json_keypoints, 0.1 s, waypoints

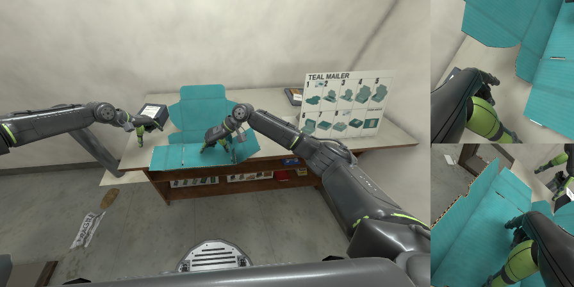R 506 -28 838, 0 0 -100, 2 100 0, 72, tips 15 -12 123, 15 106 124, 6 43 75, -10 41 66, -22 39 60. L 577 252 874, 1 -1 -100, -78 63 -1, 72, tips 15 12 123, 15 -106 124, 6 -44 77, -10 -40 73, -21 -38 69. Base. Head -4 49. Camera 102 -4 1351, 66 -5 -75, -7 -100 0
{"right": {"points": [505.3, -28.2, 958.1, 504.9, -73.9, 838.1, 506.3, 18.0, 838.2], "thumb": [15.1, -12.4, 123.0], "index": [15.5, 105.7, 123.7], "middle": [5.9, 43.4, 74.8], "ring": [-9.7, 40.5, 65.9], "little": [-21.5, 39.1, 59.6]}, "left": {"points": [576.6, 253.2, 994.4, 541.6, 280.4, 873.7, 613.1, 222.7, 875.0], "thumb": [14.9, 11.9, 123.1], "index": [15.3, -105.5, 123.7], "middle": [6.0, -44.5, 77.0], "ring": [-10.2, -40.0, 73.0], "little": [-21.3, -37.5, 69.1]}, "base": [0.0, 0.0, 0.000], "head": [-0.069, 0.850]}

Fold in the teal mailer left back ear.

{"right": {"points": [505.3, -28.3, 957.0, 504.9, -73.5, 836.9, 506.2, 17.3, 837.1], "thumb": [15.1, -12.1, 122.9], "index": [15.7, 105.2, 123.4], "middle": [5.9, 43.4, 74.9], "ring": [-9.8, 39.8, 66.0], "little": [-21.0, 39.2, 59.9]}, "left": {"points": [576.7, 254.4, 994.4, 541.1, 282.1, 873.9, 612.5, 223.0, 874.9], "thumb": [15.2, 11.1, 123.1], "index": [15.4, -106.0, 124.0], "middle": [6.4, -43.9, 74.3], "ring": [-10.0, -39.7, 68.2], "little": [-20.4, -38.2, 61.0]}, "base": [0.5, 0.0, 0.000], "head": [-0.078, 0.848]}
